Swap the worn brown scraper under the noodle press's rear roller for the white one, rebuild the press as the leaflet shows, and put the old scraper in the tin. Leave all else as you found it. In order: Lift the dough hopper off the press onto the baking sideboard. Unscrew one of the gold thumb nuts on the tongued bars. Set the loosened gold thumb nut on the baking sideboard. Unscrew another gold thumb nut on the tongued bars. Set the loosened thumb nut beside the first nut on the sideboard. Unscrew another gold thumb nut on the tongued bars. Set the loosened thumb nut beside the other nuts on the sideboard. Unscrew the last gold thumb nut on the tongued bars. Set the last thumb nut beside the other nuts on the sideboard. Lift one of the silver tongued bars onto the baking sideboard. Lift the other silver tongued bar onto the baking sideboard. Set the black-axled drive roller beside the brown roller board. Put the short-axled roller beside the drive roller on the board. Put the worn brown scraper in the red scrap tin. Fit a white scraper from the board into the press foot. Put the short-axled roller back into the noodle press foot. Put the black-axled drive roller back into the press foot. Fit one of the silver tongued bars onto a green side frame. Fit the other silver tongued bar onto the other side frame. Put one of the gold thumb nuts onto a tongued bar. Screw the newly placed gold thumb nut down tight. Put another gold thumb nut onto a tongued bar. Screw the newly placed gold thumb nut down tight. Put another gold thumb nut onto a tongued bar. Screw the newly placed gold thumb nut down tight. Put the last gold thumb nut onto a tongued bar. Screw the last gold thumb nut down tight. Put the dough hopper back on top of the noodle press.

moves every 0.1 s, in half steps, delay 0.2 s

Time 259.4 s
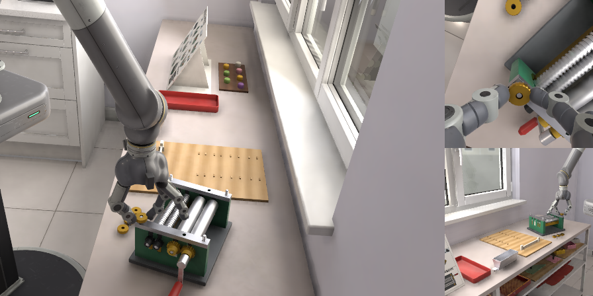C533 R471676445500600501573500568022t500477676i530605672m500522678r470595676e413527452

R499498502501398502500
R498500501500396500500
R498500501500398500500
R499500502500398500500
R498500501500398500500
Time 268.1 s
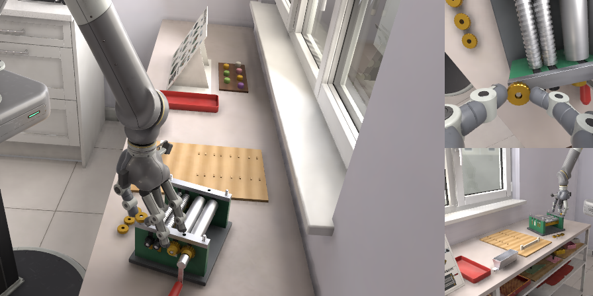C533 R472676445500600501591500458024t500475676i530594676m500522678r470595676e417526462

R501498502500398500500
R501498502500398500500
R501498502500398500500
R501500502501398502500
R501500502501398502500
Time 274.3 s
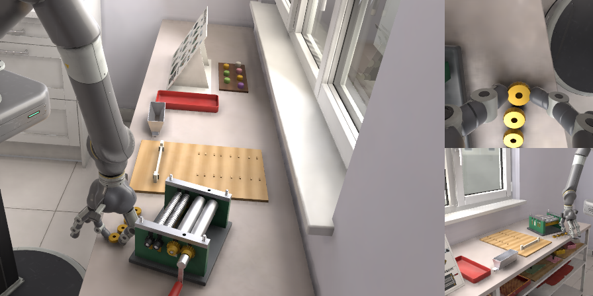C533 R453707458500600500404500529023t500476676i530594676m500522678r470595676e428543443

hold
Rt500510496
Rt500505499m500492498
R500498500t500499500m500500501
Rt500498500m500501500
Rt500497500m500502499
Rt500497500m500503499
Rt500494500i500510495m500506500r500510495
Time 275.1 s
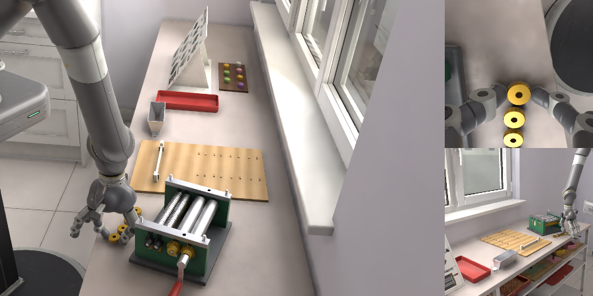C533 R453707458500600500404500529028t500473676i530594676m500524678r470595676e428543443

Ri500517491r500519489
Ri500517491r500520488
Ri500516489m500502500r500518488
Ri500514489r500511492
Ri500512491r500508494
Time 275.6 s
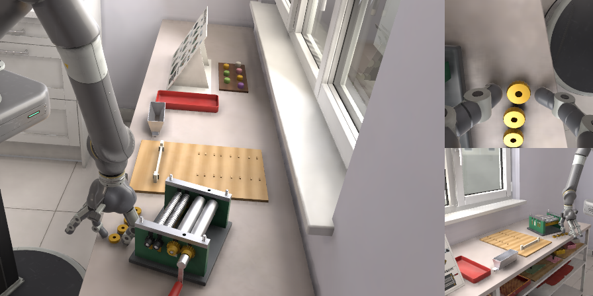C533 R453707458500600500404500529039t500468676i530612667m500530678r470616664e428543442

Ri500507495r500505496
Ri500503497
hold
Ri500501499
Ri500503497
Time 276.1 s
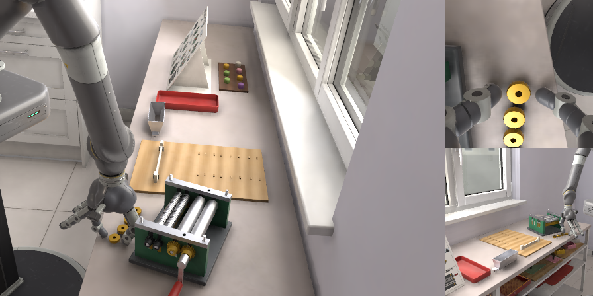C533 R453707458500600500404500529040t500467676i530621660m500530678r470625657e428543442

Ri500503497
R500492500i500505496
R498478501498500501500i500503497
R498456501
R500432500i500504496
R499420498i500503497
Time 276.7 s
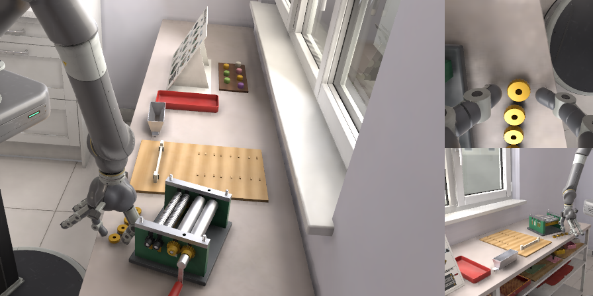C533 R453702458500600499404500529040t500467676i530621661m500530678r470625657e423539442

R499422498i500503497
R500426500502502499500i500503497
R504426499502506499500i500503497
R516430489501532502500i500503497
R534436480501572502500i500506494
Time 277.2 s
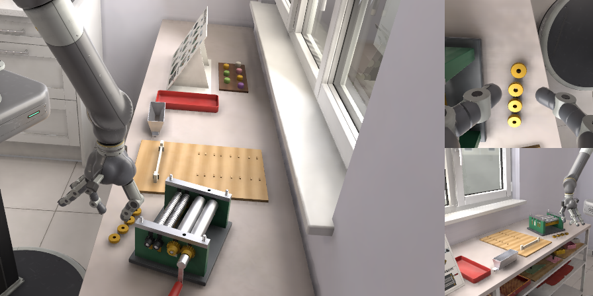C533 R453680457501600499405501531040t500467676i530619662m500530678r470625657e403527442

R549452474502592499500
R554470471502592499500i500507494
R558484468500588500500
R561490467500586500500i500503497
R567490463500588500500i500503497
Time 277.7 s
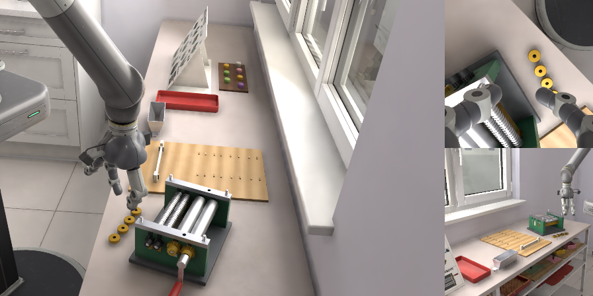C533 R464669451500600499448500585040t500467676i530620661m500530678r470625657e402524446

R570492460500588500500i500503497
R561496467500572500500
R541500476498548501500
R521498486498524499500i500505496
R509498495499508498500
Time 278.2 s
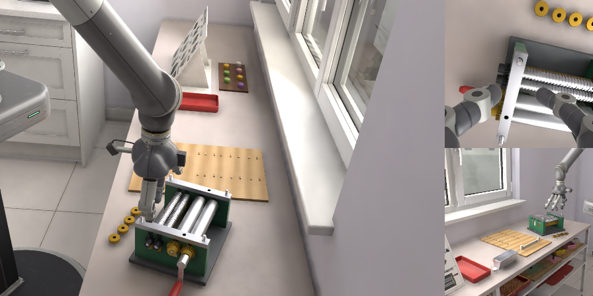C533 R481667442498600500522500597040t500467676i530622660m500530678r470625657e412529446

Ri500502498
hold
R498500501
Rt500496502i500498502m500504502r500498502
Rt500481505i500490508m500519504r500490508
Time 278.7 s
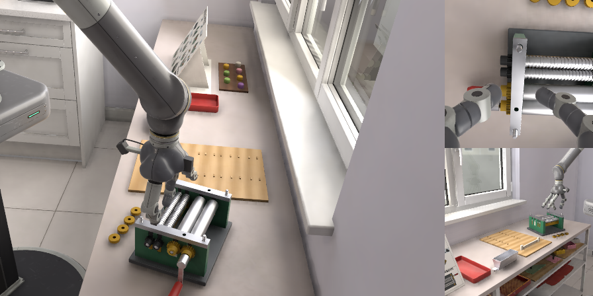C533 R483667441499600500529500596040t500467676i530625657m500530678r470625657e412529446

Rt500464505i500477516m500535504r500481514
Rt500451500i500474517m500550499r500472517
Rt500456496i500476513r500475513
Ri500485507m500524496
Rt500485495m500512497r500493503
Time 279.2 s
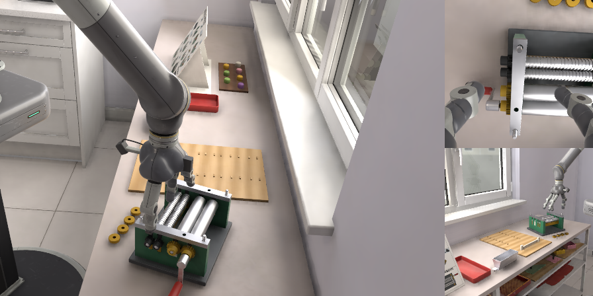C533 R482667441499600500529500596120t500429681i530602673m500572682r470602673e412529446

hold
Ri500498501m500502499r500497501
R502502499t500507499i500490500m500491499r500489500
R506506498t500511499i500487500m500489499r500487500
R509510495t500511500i500489500m500489500r500489500
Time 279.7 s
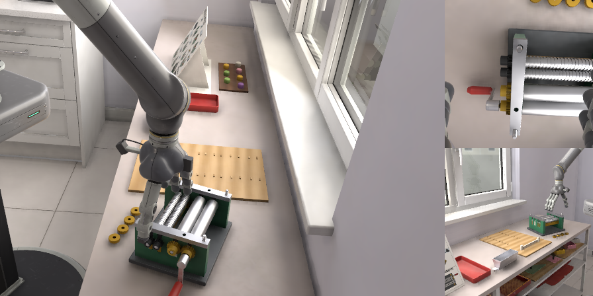C533 R482667441499600500529500596152t500409676i530590678m500589678r470590678e412529446

R511514495t500509500i500489500m500489500r500489500
R514516496t500507500i500488500m500488500r500488500
R515516496t500507500i500489500m500488500r500488500
R513516494t500506500i500489500m500488500r500488500
R513518494t500507500i500489500m500488500r500488500
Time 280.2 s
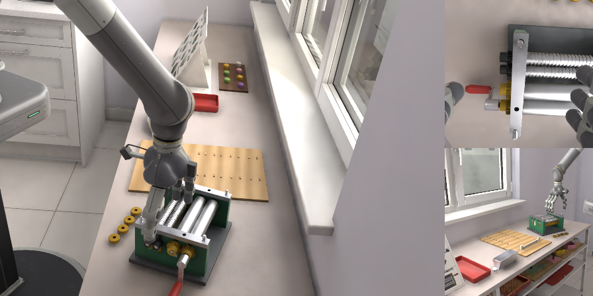C533 R486671440499600500529500596119t500425676i530568678m500568678r470567678e416533444

R511514495t500508499i500489500m500488500r500488500
R508510498t500509499i500489500m500488500r500488500
R506506498t500509499i500488500m500488500r500488500
Rt500510500i500488500m500488500r500488500
Rt500511500i500488500m500488500r500488500
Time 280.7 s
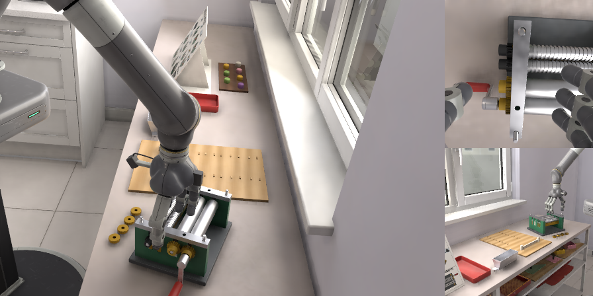C533 R488674439499600500529500596094t500435676i530554678m500552678r470552678e419536443

Rt500511500i500488500m500488500r500488500
Rt500511500i500488500m500488500r500488500
Rt500512500i500489500m500495500r500495500
Rt500512500i500494500m500495500r500495500
Rt500512500i500496500m500497500
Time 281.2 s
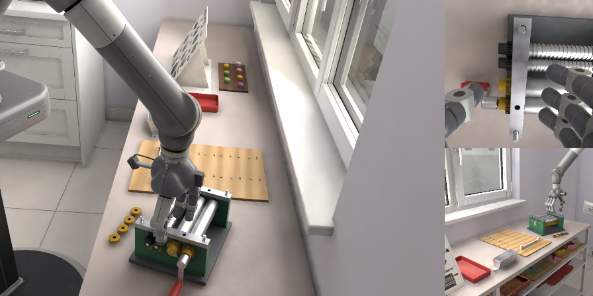C533 R489675439499600500529500596062t500449676i530536678m500534678r470534678e419536443

Rt500512500
Rt500501500i500498500r500498500
Rt500504499i500497499m500497499r500497499
Rt500501500i500500499m500499500r500499500
R500502500t500505500i500498500m500498500r500499500
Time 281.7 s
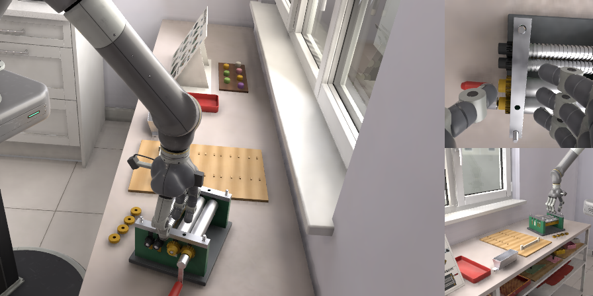C533 R489675439499600500529500596044t500463676i530529678m500529678r470529678e419536443

R500506500t500507500i500497500m500496500r500496500
R500510500t500505500m500496500r500496500
R500514500t500505500i500497500
R500518500t500505500
R499518498t500503499m500499500r500499500
R499516498t500503500
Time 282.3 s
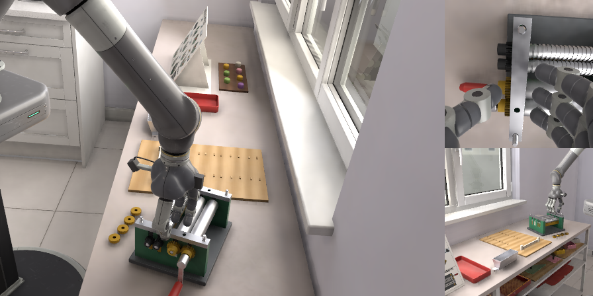C533 R489677439499600500529500596034t500469676i530526678m500526678r470526678e421537442

R499512498t500503500i500498500m500498500r500498500
R500508500t500501500i500500501m500501500r500501500
Rm500501500r500501500
Rt500499500i500501500
hold
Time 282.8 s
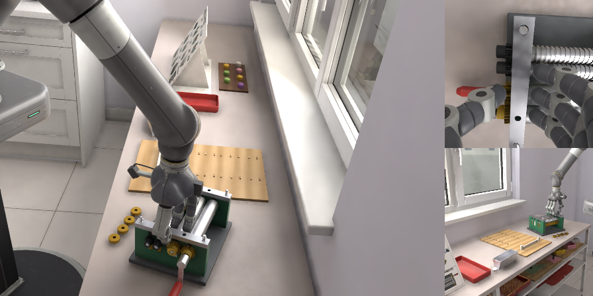C533 R489681439499600500529500596029t500473675i530525678m500525678r470525678e422539442

hold
Rt500504500i500495500m500496500r500495500
hold
Ri500495500m500496500
Rt500504500i500495500m500496500r500495500
Rt500504500i500495500m500496500r500495500
Ri500495500m500496500
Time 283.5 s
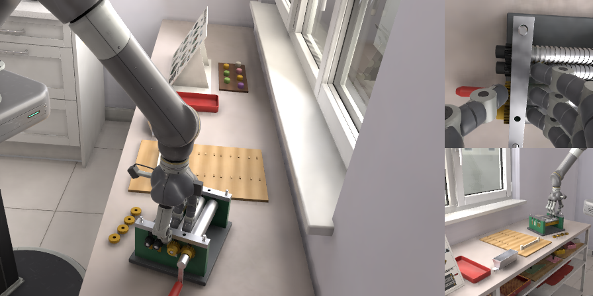C533 R489681439499600500529500596023t500476675i530521678m500522678r470521678e422539442

Rt500499500i500499500m500496500r500499500
Rt500499500m500495500
Rt500502500i500497499m500499500r500498500
Rt500509498i500494498m500498499r500496499
Rt500514495i500492497m500496497r500493497
Rt500515494i500492497m500494497r500492497
Ri500491497m500493497
R500496500m500493498
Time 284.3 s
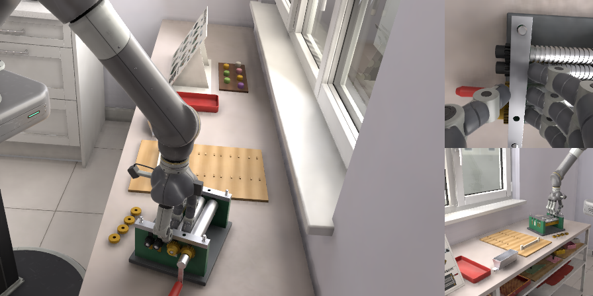C533 R489681439499600500529500596016t500479676i530517678m500518678r470517678e422539442

R500492500t500513495
R500490500
R498490501
R500490500
R499488498
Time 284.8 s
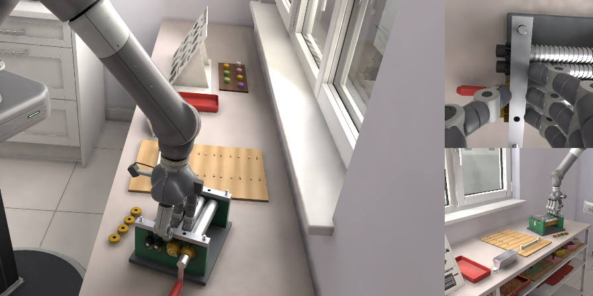C533 R489679439499600500529500596015t500479675i530517678m500517678r470517678e421538442

R499486498
R500488500
R500488500
R500490500
R500490500
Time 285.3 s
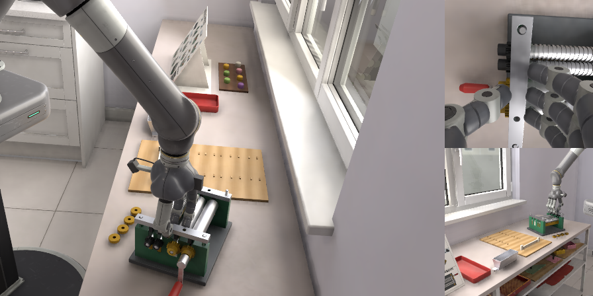C533 R489676439499600500529500596015t500479675i530517678m500518678r470517678e420536443

R500488500
R500488500
R500488500
R500488500
R500488500
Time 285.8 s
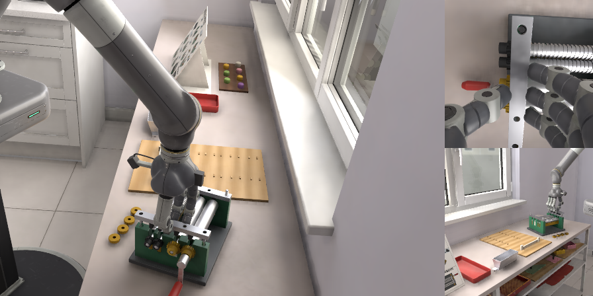C533 R489673439499600500529500596015t500479675i530517678m500517678r470517678e418535443

R500492500
hold
hold
R494494485
R487490466
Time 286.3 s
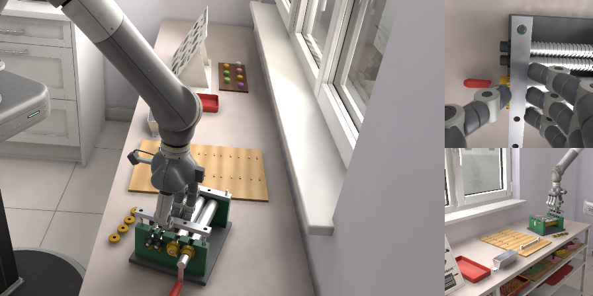C533 R489672439499600500529500596015t500479675i530517678m500517678r470517678e418534443

R479492446
R475496430
R474502420
R473508416
R473514416
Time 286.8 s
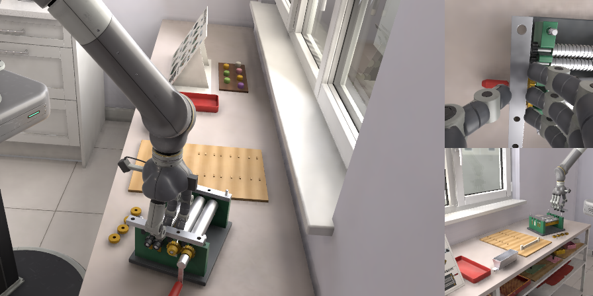C533 R484670426499600500529500596015t500479675i530517678m500517678r470517678e413534437

R475516418
R478518425
R478522434498500499500
R481530445
R486540456
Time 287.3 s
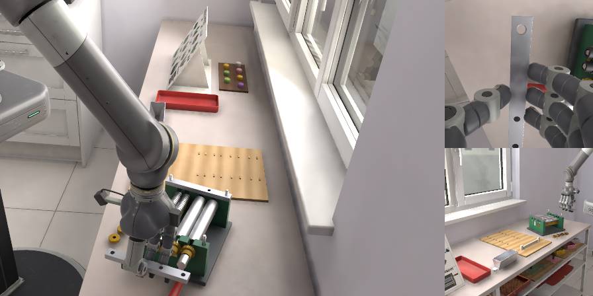C533 R477676402499600500529500596015t500479675i530517678m500517678r470517678e409539427

R491558465
R490576472
R493582483
R498576494
R500560500
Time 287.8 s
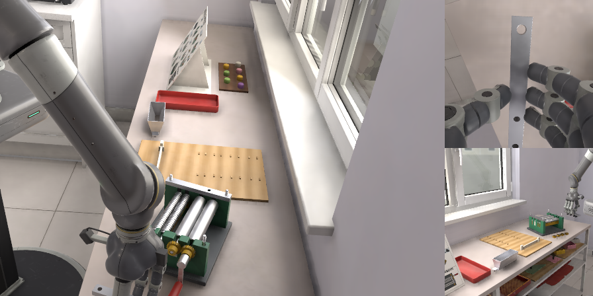C533 R474693392499600500529500596015t500479675i530517678m500517678r470517678e413550419

R501540502
R501520502
hold
hold
hold
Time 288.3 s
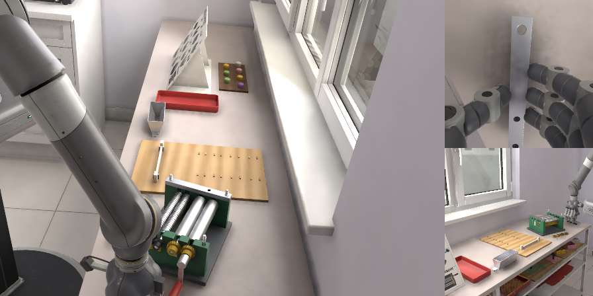C533 R474703392500600499529501596015t500479675i530517678m500517678r470517678e417557416

hold
R500502500
hold
R499502498
R499504498
R500504500
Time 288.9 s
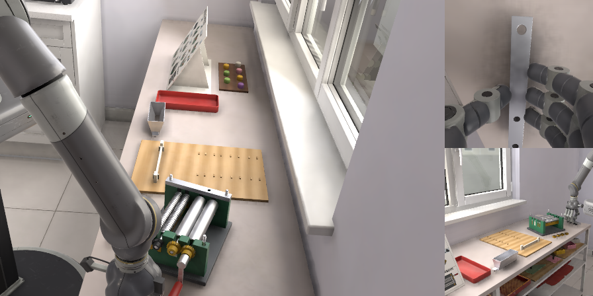C533 R474704392500600499529501596015t500479675i530517678m500517678r470517678e417557416

R500502500
R500502500
R500504500
R500504500
R500498500
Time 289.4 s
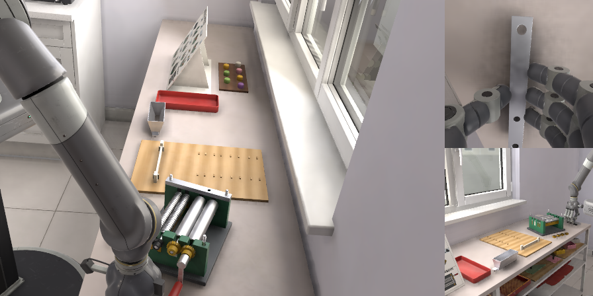C533 R474705392500600499529501596015t500479675i530517678m500517678r470517678e418558416

hold
R500500500
hold
hold
hold
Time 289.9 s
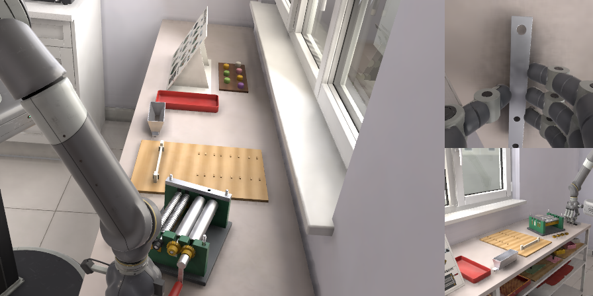C533 R474704392500600499529501596015t500479675i530517678m500517678r470517678e418558416

Rt500509497i500494498m500495498r500495498
Rt500502500i500499500m500499500r500499500
Rt500499500i500501500m500501500r500501500
Rt500498500i500503500m500503500r500502500
Rt500497500i500504500m500504500r500504500
Rt500495500i500507500m500506500r500507500
Rt500493500i500508500m500507500r500508500
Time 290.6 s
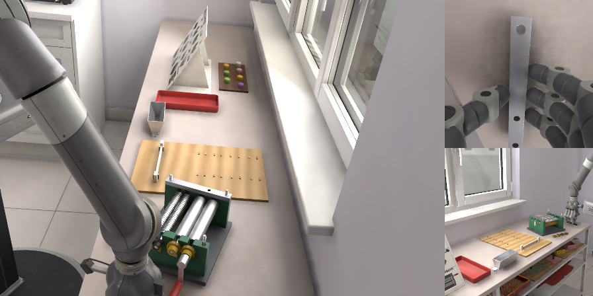C533 R474704392500600499529501596019t500477676i530519678m500519678r470519678e418558416

Rt500495500
hold
Rm500502500
hold
hold
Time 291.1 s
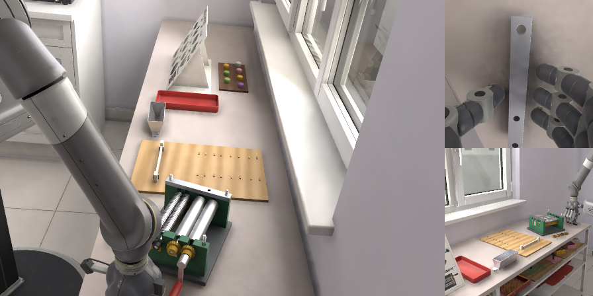C533 R474704392500600499529501596034t500470676i530527678m500527678r470528678e418558416

R500480500
R501458502
R501436502502500501500
R502422506
R508418521
R511420541
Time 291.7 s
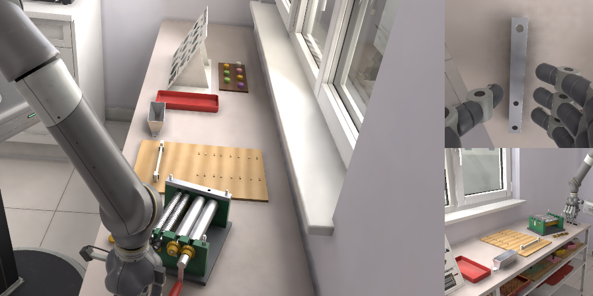C533 R475691393499600500529500596034t500470676i530528678m500528678r470528678e413550419

R518428559
R520438567
R521454571
R522466573
R525474576
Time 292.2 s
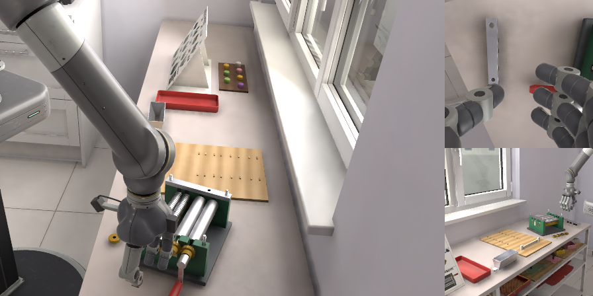C533 R479673409499600500529500596034t500470676i530527678m500528678r470528678e410537431

R526478580
R528480586500500500500
R528482588
R528488588
R529496585
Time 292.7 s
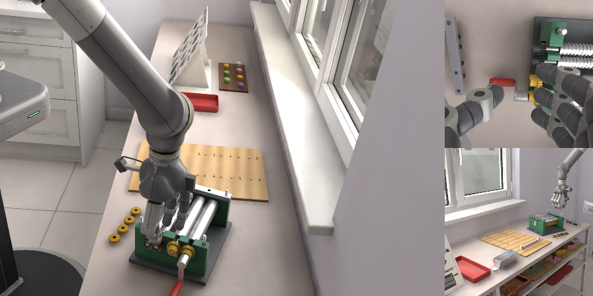C533 R487666434499600500529500596034t500470676i530527678m500528678r470528678e413532442

R529498585
R528500588
R528504588
R528506588
R528508588
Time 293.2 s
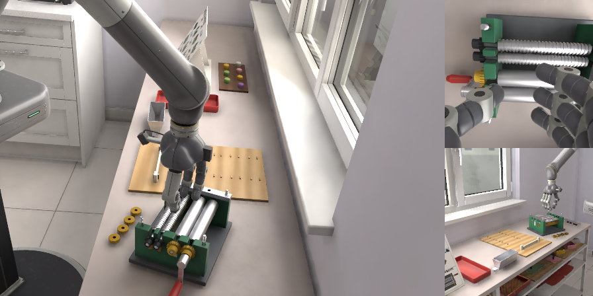C533 R494666456499600500529501596034t500470676i530527678m500528678r470528678e420532452

R525512584
R523516577
R520522567
R516532550
R510536530
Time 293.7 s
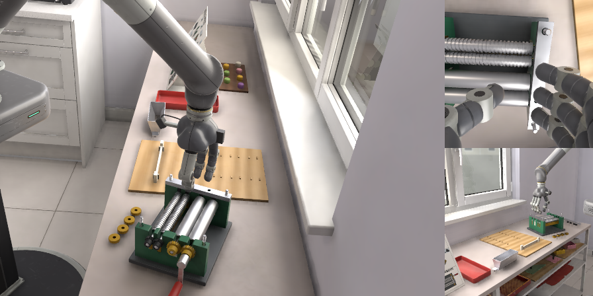C533 R500671478499600500529501596034t500470676i530528678m500528678r470528678e429536461

R504522514
R501506504
hold
hold
R500502500t500501500i500499500
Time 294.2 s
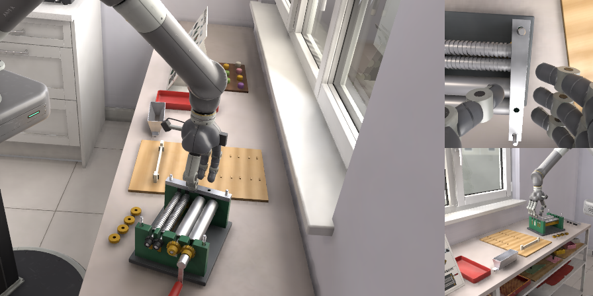C533 R502676482499600500529500596034t500470676i530528678m500528678r470528678e433539462

R499506498t500504499i500497499m500498500r500498499
R499512498t500502500i500498500r500498500
R502514499t500505498i500497499r500497499
R502514499t500500501i500500501r500499500
R500514500t500499500i500501500
